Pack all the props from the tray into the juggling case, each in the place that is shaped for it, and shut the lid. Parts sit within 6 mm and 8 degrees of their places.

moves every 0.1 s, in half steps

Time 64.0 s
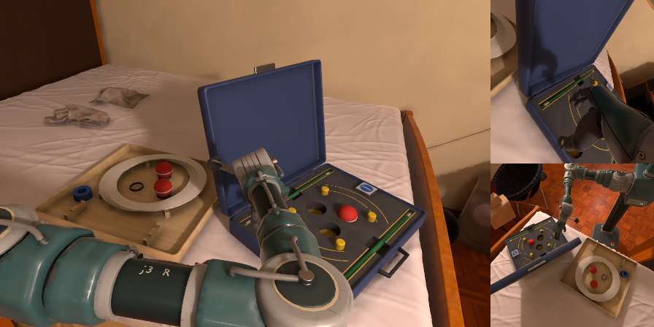C531 R515628403500600500544500590071t515504624i524589626m506590625r490540566l479539559e516572298

R394468476
R388472481498502501500
R384474495
R384478508498502501500
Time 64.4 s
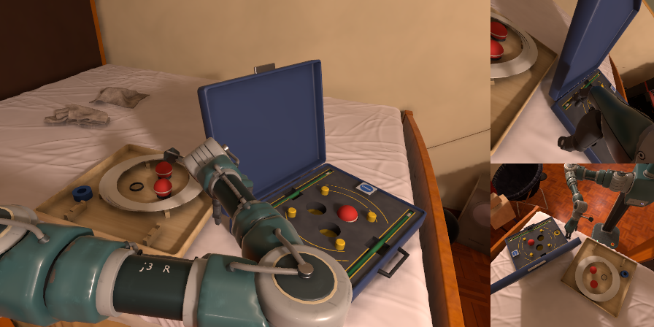C531 R492623400500600500545500589071t515504624i524589626m506590625r490540566l479539559e517571301

R386484525497502500500
R390490543
R399496561
R410500573498500501500
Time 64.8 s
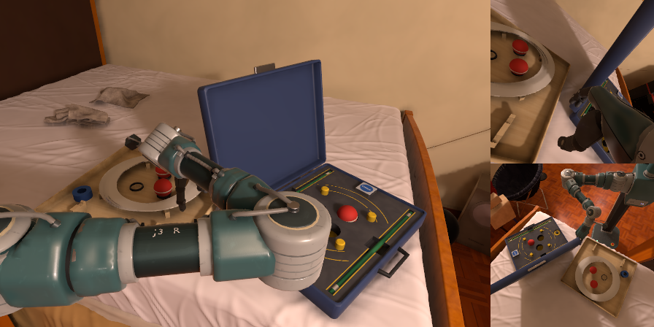C531 R471621410500600499546501589071t515504624i524589626m506590625r490540566l479539559e517570323

R420506582498502501500
R427510590
R430516595500502500500
R436518598
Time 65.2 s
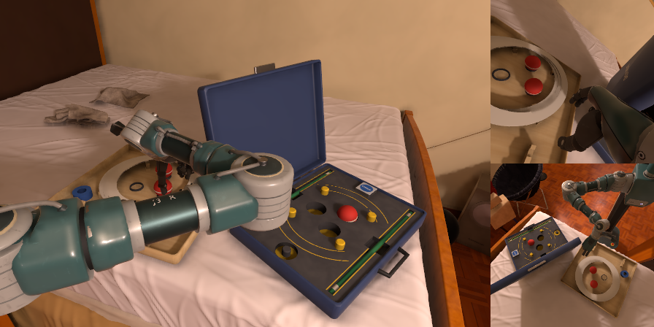C531 R457624429499600497547503588071t515504624i524589626m506590625r490540566l479539559e509571349

R440522597503502500500
R443526594504504499500
R445530587
R449530582504502499500e435478575
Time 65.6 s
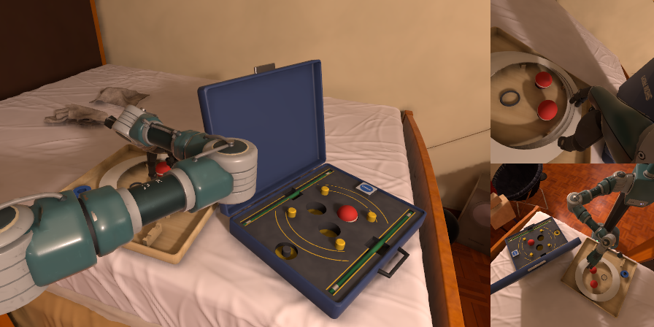C531 R445630448500600498549502587071t515504624i524589626m506590625r490540566l479539559e497574368

R462528560
R475522539504502499500
R489526515
R495522504
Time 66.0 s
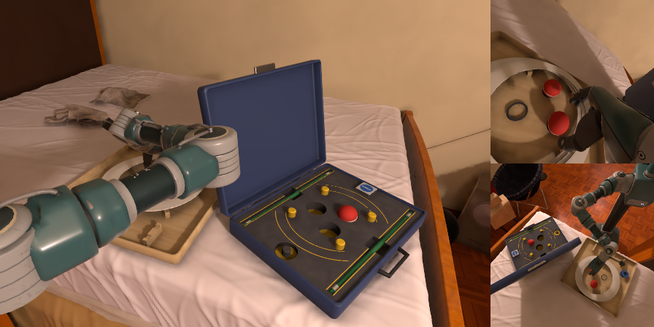C531 R441635456500600500550500587071t515504624i524589626m506590625r490540566l479539559e489572377

R499512498
hold
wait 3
R502500499
hold
